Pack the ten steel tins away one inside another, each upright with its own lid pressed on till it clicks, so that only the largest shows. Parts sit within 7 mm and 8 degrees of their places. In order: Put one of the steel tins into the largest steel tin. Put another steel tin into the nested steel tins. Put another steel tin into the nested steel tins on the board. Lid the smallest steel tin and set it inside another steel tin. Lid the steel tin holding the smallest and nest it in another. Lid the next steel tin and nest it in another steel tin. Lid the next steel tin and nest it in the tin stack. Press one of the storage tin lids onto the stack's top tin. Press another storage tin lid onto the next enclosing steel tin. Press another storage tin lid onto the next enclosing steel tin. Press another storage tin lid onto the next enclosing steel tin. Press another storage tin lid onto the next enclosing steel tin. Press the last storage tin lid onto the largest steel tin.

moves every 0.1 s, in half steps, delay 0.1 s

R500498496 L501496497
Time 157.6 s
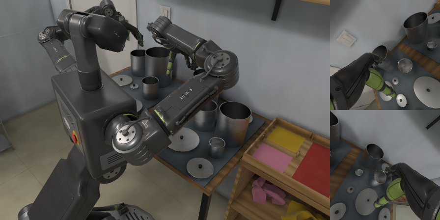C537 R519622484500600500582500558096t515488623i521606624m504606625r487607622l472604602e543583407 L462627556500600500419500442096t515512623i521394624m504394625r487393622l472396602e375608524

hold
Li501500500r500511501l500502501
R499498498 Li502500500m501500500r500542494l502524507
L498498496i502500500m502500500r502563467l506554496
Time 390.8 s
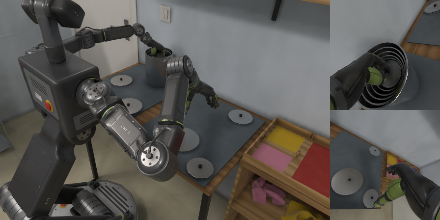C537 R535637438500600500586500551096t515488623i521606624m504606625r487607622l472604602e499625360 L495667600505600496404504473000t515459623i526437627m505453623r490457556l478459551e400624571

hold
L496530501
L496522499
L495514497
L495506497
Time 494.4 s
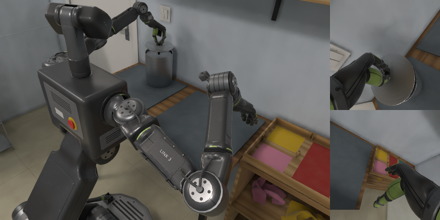C537 R563638414500600500586500552096t515488623i521606624m504606625r487607622l472604602e526625335 L496640601500600500410500457006t515465625i524443627m506445625r490458556l478458551e418615548

L498518499
hold
L498498499i497513495
hold
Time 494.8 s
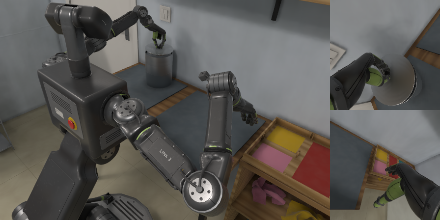C537 R563638414500600500586500552096t515488623i521606624m504606625r487607622l472604602e526625335 L496643601500600500410500457006t515465625i524443627m506445625r490458556l478458551e417618548

hold
L497502497498500499500
L494508493
L494510493498500499500
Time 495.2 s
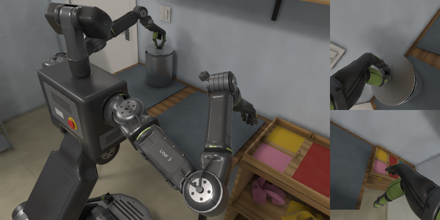C537 R563638414500600500586500552096t515488623i521606624m504606625r487607622l472604602e526625335 L496644600500600499410500457005t515465625i525443626m506445625r490458556l478458551e417618548

L495508495
L497506497
L498504499
L498504501
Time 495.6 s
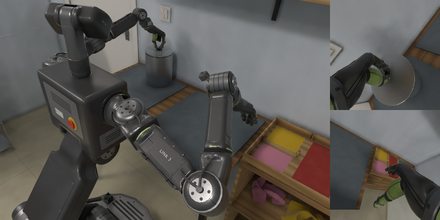C537 R563638414500600500586500552096t515488623i521606624m504606625r487607622l472604602e526625335 L496646600501600498410500457005t515465625i525443626m506445625r490458556l478458551e415620548

L498506499
L498510499
L495510497
hold
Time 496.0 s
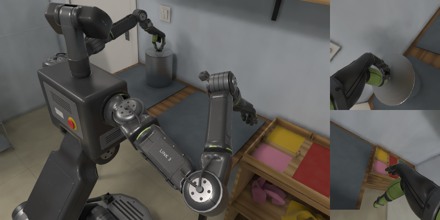C537 R563638414500600500586500552096t515488623i521606624m504606625r487607622l472604602e526625335 L496648600501600499410500457005t515464624i525443626m506444625r490458556l478458551e415621549

L497506495
hold
hold
Lt504483494
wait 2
L497514495e494500502
L497524495
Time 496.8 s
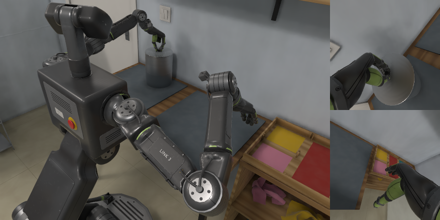C537 R563638414500600500586500552096t515488623i521606624m504606625r487607622l472604602e526625335 L496648600502600499410501457006t515464624i525443626m506444625r490458556l478458551e415622549

L497530495499502502500
L497532497
L499534496t502483494i497511496m500508496
L499536496
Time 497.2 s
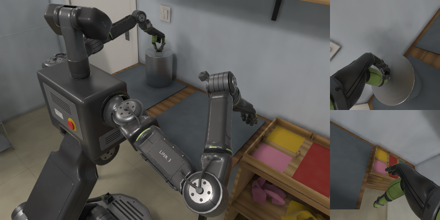C537 R562638413500600500586500552096t515488623i521606624m504606625r487607622l472604602e527625335 L495648600503600499410503457005t515464624i525443626m506444625r490458556l478458551e414622549

L497536497
hold
L498528499
L497520497
L497510497
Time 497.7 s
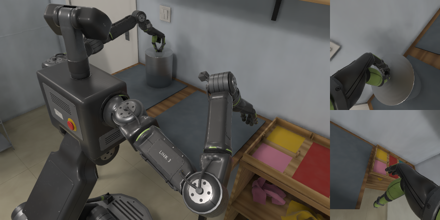C537 R562638413500600500586500552096t515488623i521606624m504606625r487607622l472604602e527625335 L496649600503600499410502457006t515464624i524443626m506444626r490458556l478458551e414622549

L497502497
L499496496
L499490496
L499488496
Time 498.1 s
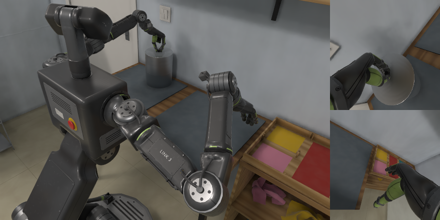C537 R563638414499600500586500552096t515488623i521606624m504606625r487607622l472604602e527625335 L496648600502600498410501457006t514464624i525443626m506444626r490458556l478458551e415621549

hold
hold
hold
hold
L497496497t501491497i498506498m500504498
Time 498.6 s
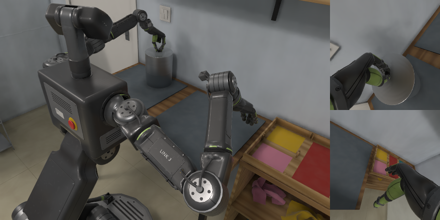C537 R563638414500600500586500552096t515488623i521606624m504606625r487607622l472604602e527626335 L496648600501600498410500457006t515464624i525443627m506444626r490458556l478458551e415621549

L497500497t500499500i500501500m500501500
Lt500502500i500498500m500498500
Lt500504500i500496500m500496500
L499498498t500510500i500489499m500490499r500501502l500501501
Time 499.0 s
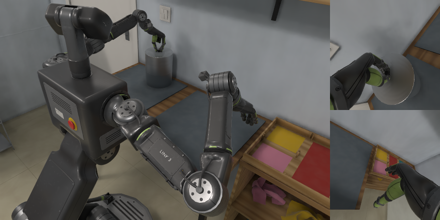C537 R562638414500600500586500552096t515488623i521606624m504606625r487607622l472604602e527626335 L495648600501600498410500457010t514466624i525441627m506441626r490458556l478458551e414621549

L498494499t500521499i500480498m500479498r501503503l501502505
L498486499t501518500i499480499m500479499r500501506l500501503
L496480499i499488499m500487500r500501504l501502503
L496470499i499497500m500497501l501502503
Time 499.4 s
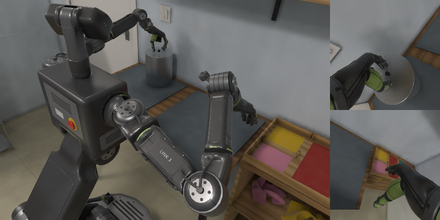C537 R563638414500600500586500551096t515488623i521606624m504606625r487607622l472604602e527625335 L496646599501600498409500458052t515486624i524419625m506419625r490460561l478460555e415620549

L493460498t500501500r500500502
L488452487r500500502l500500502
L479452476r500500502l500500502
L470448471502500501500r500500502
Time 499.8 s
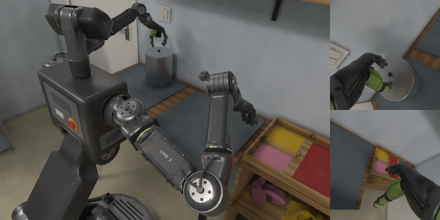C537 R563638414499600500586500552096t515488623i521606624m504606625r487607622l472604602e527625335 L494637597501600498409500457052t515487624i524420626m506420626r490460564l479461558e413616549

L464448464r500500502
L455456456l500499501
L448468450500500500500e438496508
L444478444e431498505
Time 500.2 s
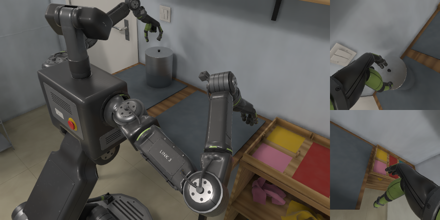C537 R563638414499600500586500552096t515488623i521606624m504606625r487607622l472604602e527625335 L486629589501600500410500457052t515487624i524420626m506420626r490460566l478461559e406615550

L444482444
L455488454
L467492467
L483496482
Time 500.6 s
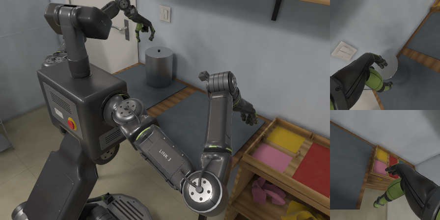C537 R562638414500600500586500552096t515488623i521606624m504606625r487607622l472604602e527625335 L476625579501600500410501457052t515487624i524420626m506420626r490460566l478461560e393615550

L494498493501500502500
hold
hold
hold
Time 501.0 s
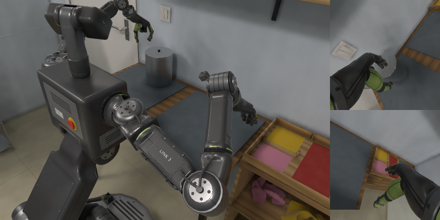C537 R563638414500600500586500552096t515488623i521606624m504606625r487607622l472604602e527625335 L475625577500600501410500457052t515487624i524420626m506420626r490460566l478461560e391615550

hold
hold
hold
hold
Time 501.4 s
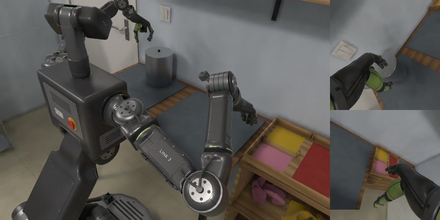C537 R563638414500600500586500552096t515488623i521606624m504606625r487607622l472604602e527625335 L475625577500600500410500457052t515487624i524420626m506420626r490460566l478461560e391615550

hold
hold
hold
hold
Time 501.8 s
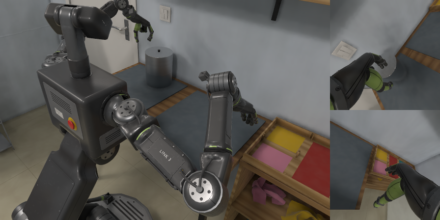C537 R563638414500600500586500552096t515488623i521606624m504606625r487607622l472604602e527625335 L475625577500600500410500457052t515487624i524420626m506420626r490460566l478461560e391615550

done
